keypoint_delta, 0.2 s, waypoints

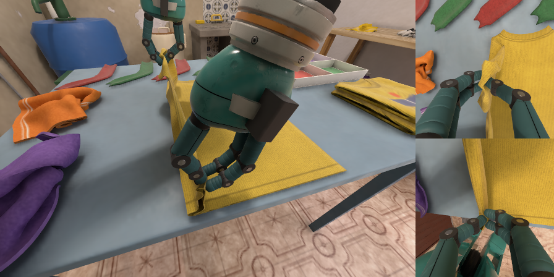R -4 169 109, -31 95 -9, 91 32 26, 0, tips 0 -5 143, 12 7 145, -12 7 145. L -118 112 434, -24 96 15, 95 20 23, 0, tips 0 7 143, 12 -7 146, -12 -7 146. Base. Head 14 43. Camera 227, 0 68 73, 100 0 0

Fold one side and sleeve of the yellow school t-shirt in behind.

R497499499502500500502500500t500509495i500491496m500491496 L488497500506501497498499494t500490495i500510496m500510496 B500500500 E501500
